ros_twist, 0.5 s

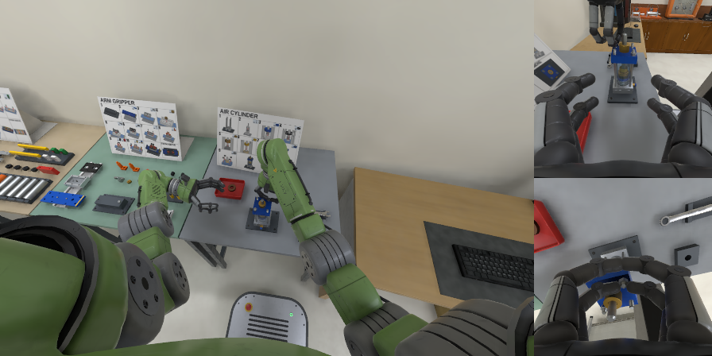R 500 54 153, 0 0 -100, -26 -97 0, 0, tips 18 -5 129, 18 4 129, -18 12 131, -18 -11 131. L 461 259 160, 0 -97 -26, -100 0 0, 72, tips 18 44 147, 18 -44 147, -18 -43 147, -18 44 146. Base. Camera 105 13 825, 58 8 -81, 14 -99 0

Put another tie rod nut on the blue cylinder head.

right_twist: {linear: {x: -0.011, y: -0.017, z: 0.000}, angular: {x: -0.01, y: 0.01, z: -1.19}}
right_gripper: {position: 0.000}
right_thumb: {thumb_x: 0.000, thumb_y: 0.000, thumb_z: 0.000}
right_index: {index_x: 0.000, index_y: 0.000, index_z: 0.000}
right_middle: {middle_x: 0.000, middle_y: 0.000, middle_z: 0.000}
right_ring: {ring_x: 0.000, ring_y: 0.000, ring_z: 0.000}
left_twist: {linear: {x: 0.000, y: 0.000, z: 0.000}, angular: {x: 0.00, y: 0.00, z: 0.00}}
left_gripper: {position: 0.072}
left_thumb: {thumb_x: 0.000, thumb_y: 0.000, thumb_z: 0.000}
left_index: {index_x: 0.000, index_y: 0.000, index_z: 0.000}
left_middle: {middle_x: 0.000, middle_y: 0.000, middle_z: 0.000}
left_ring: {ring_x: 0.000, ring_y: 0.000, ring_z: 0.000}
cmd_vel: {linear: {x: 0.000, y: 0.000}, angular: {z: 0.000}}
